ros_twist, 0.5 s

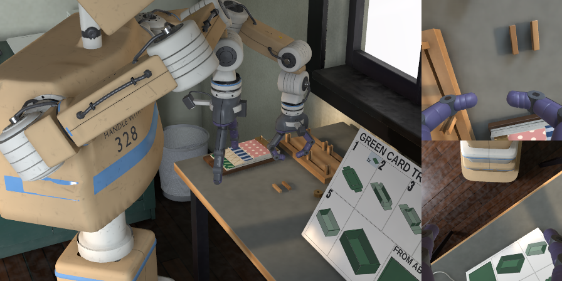R 283 22 313, 0 0 -100, 0 100 0, 126, tips 0 -74 146, 0 74 147. L 343 518 50, 0 0 -100, -86 -51 0, 32, tips 0 25 130, 0 -24 131. Base. Camera 587 -1194 1015, -24 85 -46, 97 26 -2

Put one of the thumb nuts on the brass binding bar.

right_twist: {linear: {x: 0.001, y: -0.001, z: 0.000}, angular: {x: 0.00, y: 0.00, z: 0.00}}
right_gripper: {position: 0.126}
right_thumb: {thumb_x: 0.000, thumb_y: 0.000, thumb_z: 0.000}
right_index: {index_x: 0.000, index_y: 0.000, index_z: 0.000}
left_twist: {linear: {x: 0.152, y: -0.173, z: 0.005}, angular: {x: -0.01, y: 0.00, z: -0.10}}
left_gripper: {position: 0.032}
left_thumb: {thumb_x: 0.000, thumb_y: 0.000, thumb_z: 0.000}
left_index: {index_x: 0.000, index_y: 0.000, index_z: 0.000}
cmd_vel: {linear: {x: 0.000, y: 0.000}, angular: {z: 0.000}}
